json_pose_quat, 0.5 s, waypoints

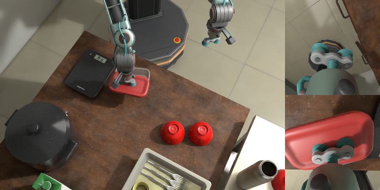R 660 -299 835, 2 -1 -100, -49 -87 0, 0. L 630 79 944, 0 0 -100, 0 -100 0, 40. Camera 1239 -387 2043, -38 10 -92, 28 96 -1
{"right": {"position": [0.660, -0.299, 0.835], "rotation": [0.004, 0.967, -0.256, 0.013], "gripper": 0.000}, "left": {"position": [0.630, 0.079, 0.944], "rotation": [0.000, 1.000, 0.000, -0.001], "gripper": 0.040}}

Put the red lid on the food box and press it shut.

{"right": {"position": [0.604, -0.273, 0.841], "rotation": [0.003, 0.980, -0.201, 0.001]}, "left": {"rotation": [0.000, 1.000, 0.000, 0.000]}}
